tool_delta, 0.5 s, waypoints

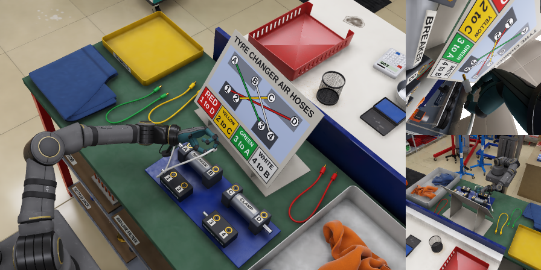R 81 1147 822, 72 7 -69, 68 -23 69, 0, tips 15 29 91, 16 45 93, 5 37 56. Base. Camera 1315, 3 80 61, 100 -4 0

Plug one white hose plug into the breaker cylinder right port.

R512501509490500465501t500505498i501495497m500500500 B500500500
